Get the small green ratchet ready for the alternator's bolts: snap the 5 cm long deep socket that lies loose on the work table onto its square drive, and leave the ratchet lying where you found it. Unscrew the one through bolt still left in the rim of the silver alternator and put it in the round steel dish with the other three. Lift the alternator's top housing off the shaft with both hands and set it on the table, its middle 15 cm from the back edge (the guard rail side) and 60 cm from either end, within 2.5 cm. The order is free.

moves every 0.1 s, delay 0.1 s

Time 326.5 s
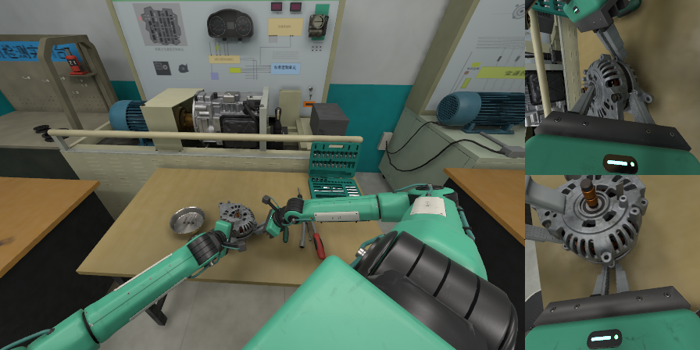C538 R491670377436575518528500596013e608594339 L474658368529560575479580444066e398612256

L505499500
L507499499
L509499498
L509498498
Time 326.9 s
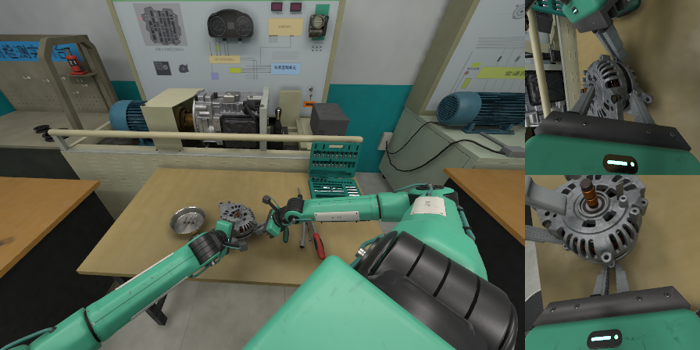C538 R492670377436574518527500596013e609594339 L475658368529560575479580444066e399613257

L508498498
L507498498
L504498496
L501498495
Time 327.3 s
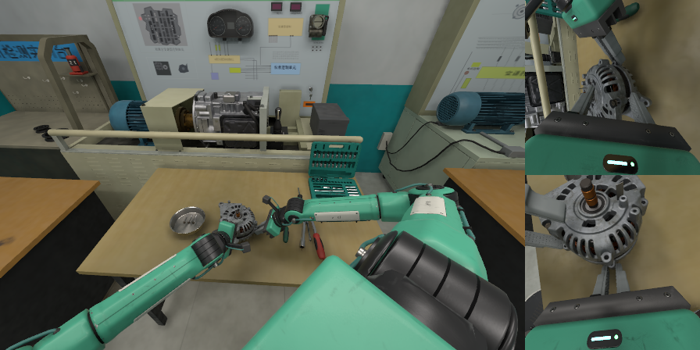C538 R491670377436574518527500596013e608594339 L477658367529560575479580444066e400614256

L496498497
L493499500
L492499501
L493499502
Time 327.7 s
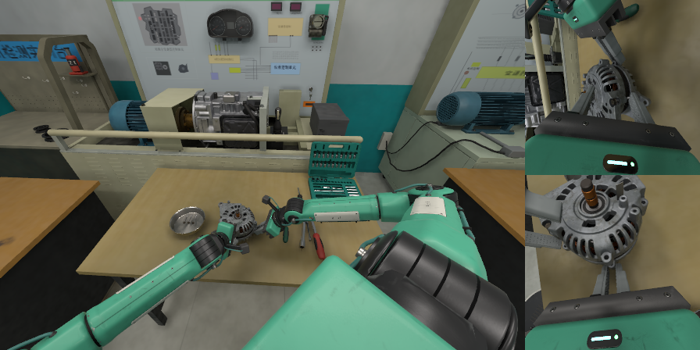C538 R491670377436574518527500596013e608594339 L476658366529559575479581445065e398614255

L496499504
L500499504
L502499502
L503499501
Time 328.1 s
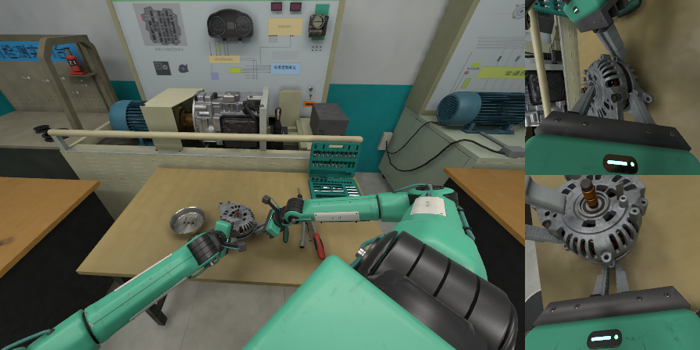C538 R491670377436575518528500596013e608594339 L474658368529559575479580444066e398613256

L505499500
L507499499
L508498498
L509498498
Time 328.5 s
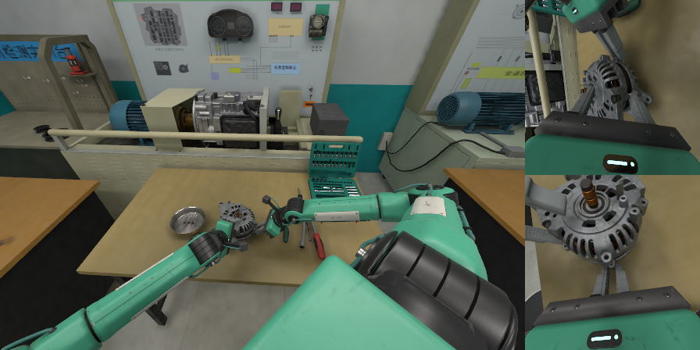C538 R492670377436574518527500596013e609594339 L475658368529560575479580444066e399613256

L508498498
L507498498
L504498497
L501498495
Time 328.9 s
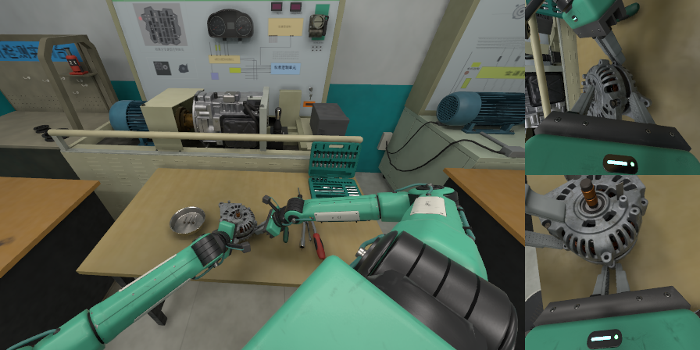C538 R491670377436574518527500596013e608594339 L477658367529560575479580444066e400614256

L497499496
L493499499
L492499502
L492499502
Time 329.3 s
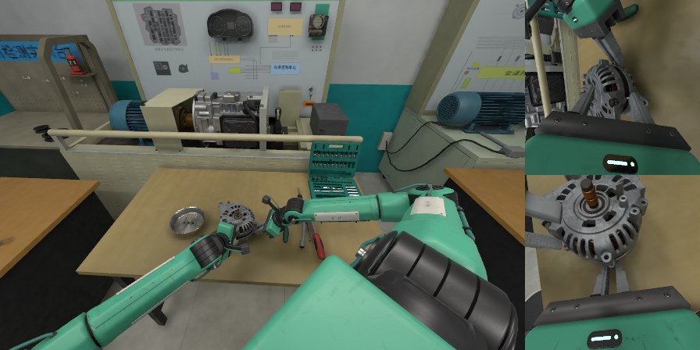C538 R491670377436574518527500596013e608594339 L476658366529559575479581445065e399614255

L496499503
L500499505
L502498503
L503499501
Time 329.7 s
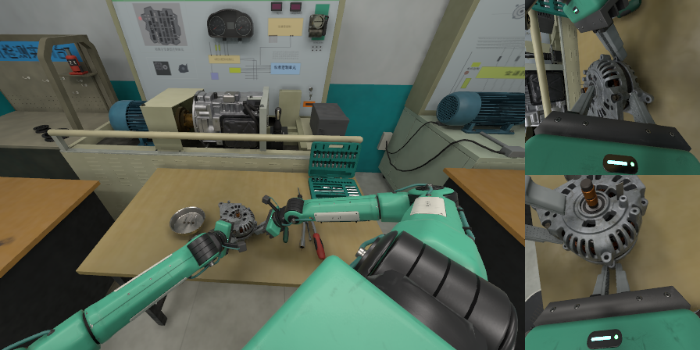C538 R491670377436575518528500596013e608594339 L474658368529559575479580444066e398613256

L505499500
L506499499
L508498499
L509498498
